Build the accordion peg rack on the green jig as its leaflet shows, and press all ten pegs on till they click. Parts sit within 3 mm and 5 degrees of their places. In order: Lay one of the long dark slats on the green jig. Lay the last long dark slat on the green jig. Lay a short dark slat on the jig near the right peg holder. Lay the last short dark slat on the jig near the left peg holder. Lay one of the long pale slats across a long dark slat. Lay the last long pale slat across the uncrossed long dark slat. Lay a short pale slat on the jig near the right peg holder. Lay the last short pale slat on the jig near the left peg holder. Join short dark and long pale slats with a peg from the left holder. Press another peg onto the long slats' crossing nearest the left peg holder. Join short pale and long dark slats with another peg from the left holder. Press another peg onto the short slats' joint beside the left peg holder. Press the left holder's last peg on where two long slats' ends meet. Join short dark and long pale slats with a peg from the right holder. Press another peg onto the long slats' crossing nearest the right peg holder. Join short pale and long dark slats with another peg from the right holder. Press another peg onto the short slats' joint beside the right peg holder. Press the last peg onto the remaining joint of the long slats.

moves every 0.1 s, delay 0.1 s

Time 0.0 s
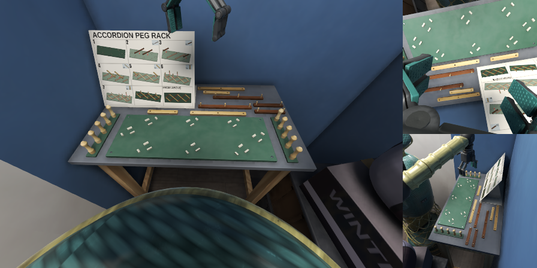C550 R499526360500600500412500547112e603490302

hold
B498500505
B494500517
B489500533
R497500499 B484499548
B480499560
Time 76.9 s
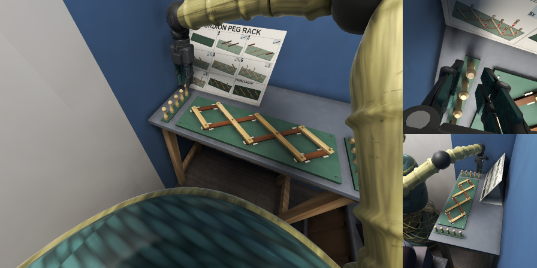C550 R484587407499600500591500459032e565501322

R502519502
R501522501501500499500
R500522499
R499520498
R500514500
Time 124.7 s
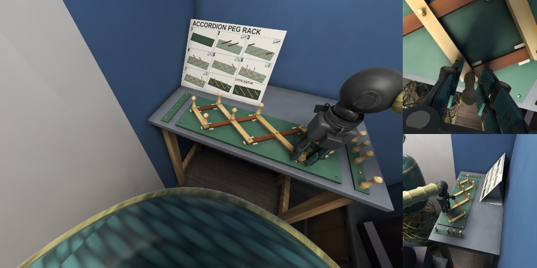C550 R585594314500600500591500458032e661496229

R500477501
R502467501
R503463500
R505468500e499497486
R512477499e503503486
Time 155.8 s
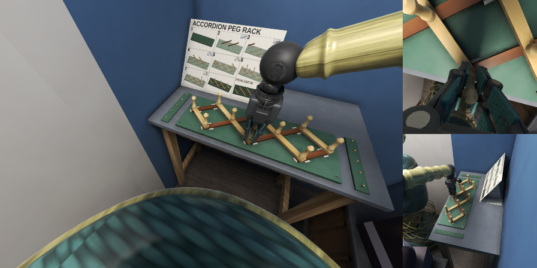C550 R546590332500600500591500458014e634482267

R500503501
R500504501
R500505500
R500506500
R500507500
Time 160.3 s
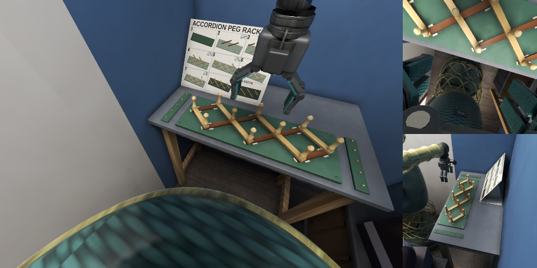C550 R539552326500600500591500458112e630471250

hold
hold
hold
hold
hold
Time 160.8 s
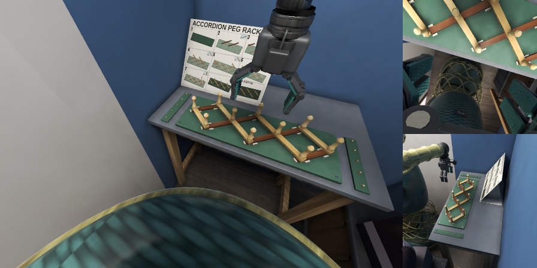C550 R539552326500600500591500458112e630471250

done
